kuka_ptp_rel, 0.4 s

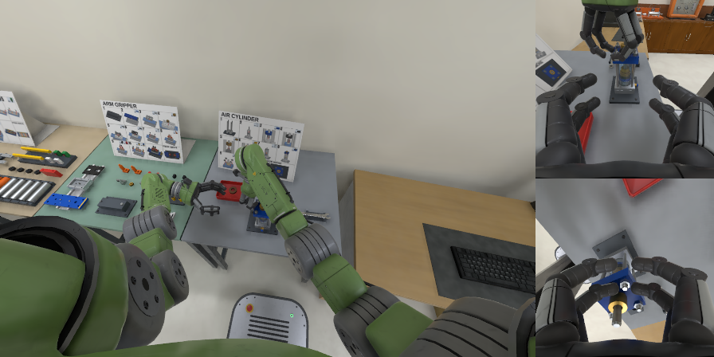R joints -38 15 48 37 137 124 -159, 490 121 147, 0 0 -100, 90 -43 0, 15, tips 18 -15 130, 18 16 131, -18 15 131, -18 -16 130. L joints 39 18 37 14 134 -165 41, 461 259 160, 0 -97 -26, -100 0 0, 72, tips 18 44 147, 18 -44 147, -18 -43 147, -18 44 146. Torso joints 826. Base. Camera 106 13 843, 58 8 -81, 14 -99 0

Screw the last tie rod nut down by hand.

R: PTP_REL {A1 0.04, A2 -0.12, A3 0.08, A4 0.08, A5 -0.03, A6 0.05, A7 -0.07}
R: GRIP(4.6)
R: SET_thumb({thumb_x 0.0, thumb_y 4.6, thumb_z 0.0})
R: SET_index({index_x 0.0, index_y -5.2, index_z 0.0})
R: SET_middle({middle_x 0.0, middle_y -6.2, middle_z 0.0})
R: SET_ring({ring_x 0.0, ring_y 6.3, ring_z -0.3})
L: PTP_REL {A1 0.00, A2 -0.09, A3 0.12, A4 -0.02, A5 0.03, A6 -0.02, A7 0.03}
L: GRIP(71.9)
